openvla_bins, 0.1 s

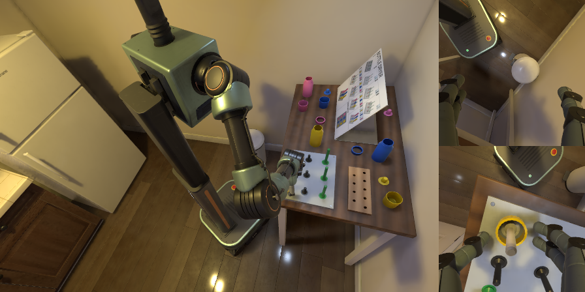R 318 183 986, 19 57 80, -4 -81 58, 61, tips 0 -40 145, 12 38 147, -12 37 147. L 2 -300 1323, 23 60 77, -21 -74 64, 126, tips 0 75 145, 12 -74 147, -12 -74 147. Base. Camera 994, -23 -60 -77

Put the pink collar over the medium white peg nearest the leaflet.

127 118 121 128 128 128 121 128 128 128 128 128 128 128 128 128 128 128 128 128 128 128 255 128 128 128 128 128 128 128 128 128 128 128 128
